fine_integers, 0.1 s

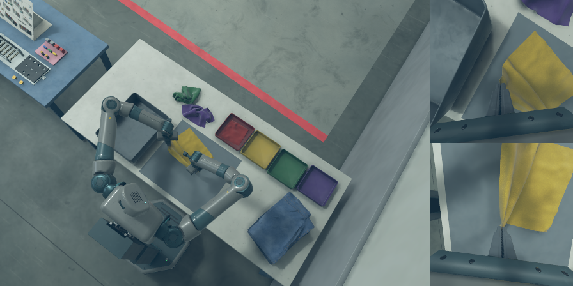R 485 -67 884, -4 1 -100, 99 -15 -4, 2. L 530 186 894, -4 1 -100, 61 -79 -3, 2. Base. Camera 41 -405 2976, 31 16 -94, 57 -82 5
48530,-6679,88410,-23589,-20205,392,188,52972,18554,89415,-29556,-10032,583,193,0,0,0

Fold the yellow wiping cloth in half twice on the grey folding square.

45453,-7047,86879,-23722,-20488,120,0,48969,18236,87509,-29764,-10103,90,0,-1,-13,-1
